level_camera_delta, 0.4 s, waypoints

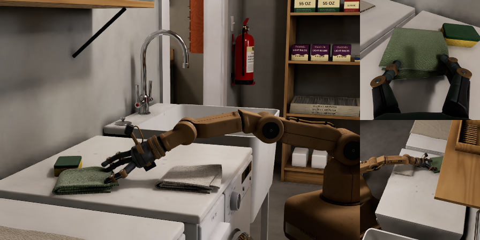R -186 388 1210, -88 46 -10, -17 -11 98, 75, tips 0 -45 123, 10 44 123, -10 45 123. Camera 415, 0 20 98, 100 1 0

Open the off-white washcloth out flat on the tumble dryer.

R503502503500500497501t500500500i500500500m500501500
